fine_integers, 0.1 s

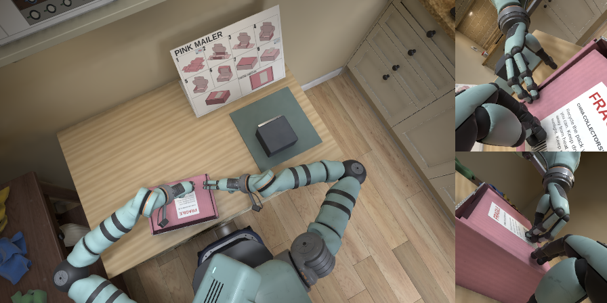R 403 -84 935, 18 35 -92, 53 76 38, 81, tips 13 -10 103, 18 89 104, 4 90 105. L 443 11 953, 6 -11 -99, -7 99 -12, 0, tips 11 -50 99, 17 -34 101, 4 -36 101. Base. Camera 262 -54 1940, 24 -12 -96, -45 -89 0
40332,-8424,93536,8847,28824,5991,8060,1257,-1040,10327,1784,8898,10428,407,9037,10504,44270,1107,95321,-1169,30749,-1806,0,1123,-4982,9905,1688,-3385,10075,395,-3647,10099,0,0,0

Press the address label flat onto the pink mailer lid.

40273,-8438,93242,8865,28937,5829,7303,1282,-1020,10347,1781,8885,10433,407,8037,10604,42908,1256,94978,-1157,30761,-1838,42,1820,-7260,8107,1508,-1955,9182,399,-3067,9766,-1,6,2
